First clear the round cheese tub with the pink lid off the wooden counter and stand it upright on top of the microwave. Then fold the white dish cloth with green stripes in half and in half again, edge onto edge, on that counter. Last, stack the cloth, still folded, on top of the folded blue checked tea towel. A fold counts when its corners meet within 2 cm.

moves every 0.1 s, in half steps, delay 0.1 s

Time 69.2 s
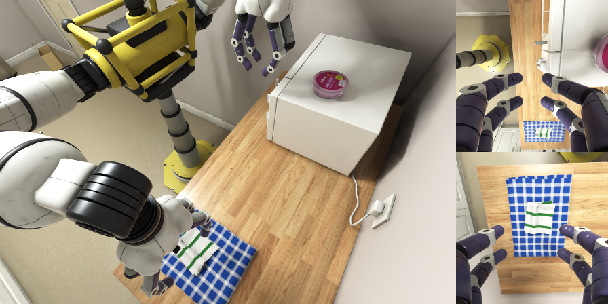C554 R452652282500600500558500581119t529428735i529572735m471572734r471428734e341578323 L518608417500600500580500440040t529533734i529467735m471467734r471533735e524534534

hold
hold
hold
hold
hold
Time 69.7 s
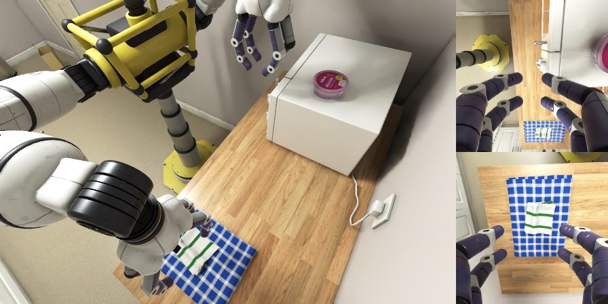C554 R452652282500600500558500581119t529428735i529572735m471572734r471428734e341577323 L518608417500600500580500440040t529533734i529467735m471467734r471533735e525534534

hold
hold
hold
hold
hold
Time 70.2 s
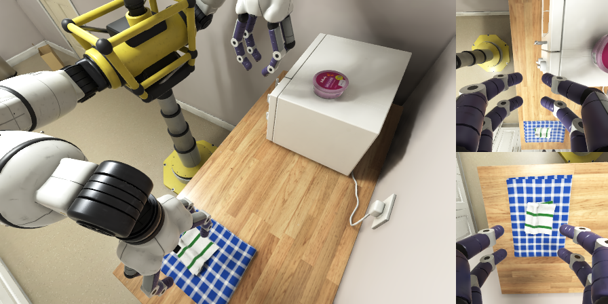C554 R452652282500600500558500581119t529428735i529572735m471572734r471428734e341577323 L518608417500600500580500440040t529533734i529467735m471467734r471533735e525534534

done
